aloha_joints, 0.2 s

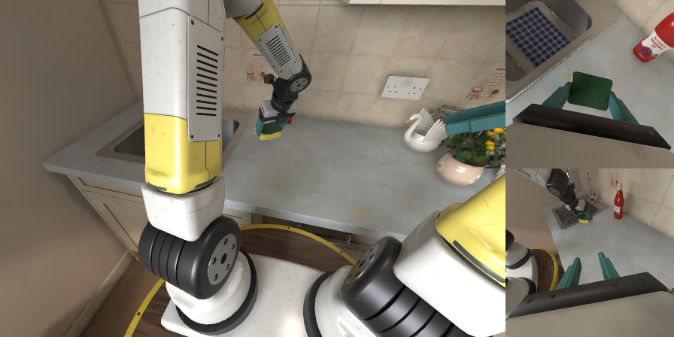R joints 31 9 -19 102 43 94 -128, 453 -317 1180, 28 77 -57, 94 -34 -1, 40. L joints -11 20 6 115 -54 41 91, 609 122 1015, 39 27 -88, 58 -82 0, 79. Head 14 41. Camera -55 19 1409, 73 18 -66, 24 -97 0
[-0.197, 0.354, 0.106, 2.015, -0.948, 0.713, 1.594, 0.72, 0.539, 0.166, -0.323, 1.785, 0.756, 1.639, -2.239, 0.36, 0.245, 0.721]

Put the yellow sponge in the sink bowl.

[-0.165, 0.300, 0.059, 2.081, -0.951, 0.704, 1.638, 0.70, 0.538, 0.165, -0.323, 1.786, 0.756, 1.638, -2.239, 0.37, 0.245, 0.721]
